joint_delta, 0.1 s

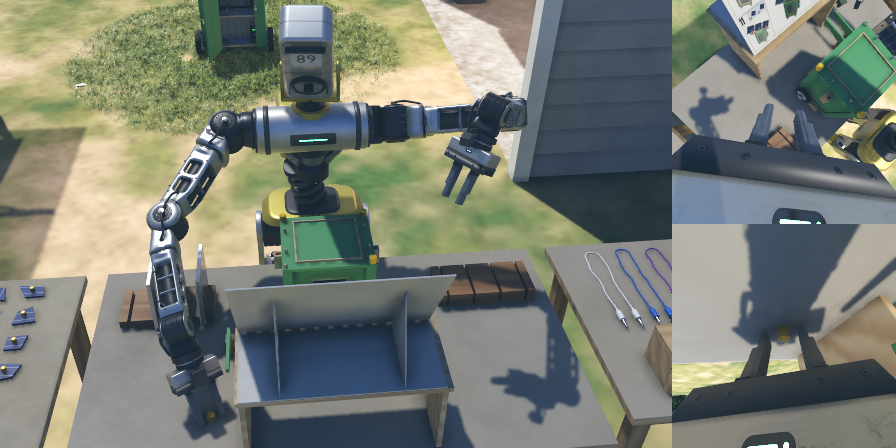R joints 65 33 -80 44 95 -40 -29, 664 -282 19, 50 28 -82, -49 87 0, 39. L joints 125 72 -93 101 -61 89 -20, 423 293 408, 29 -41 -86, -82 -57 0, 30. Torso joints 483. Base. Camera 1713 -99 1334, -79 8 -61, 10 100 0

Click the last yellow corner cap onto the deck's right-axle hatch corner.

R500500500501499500501468 B500500500
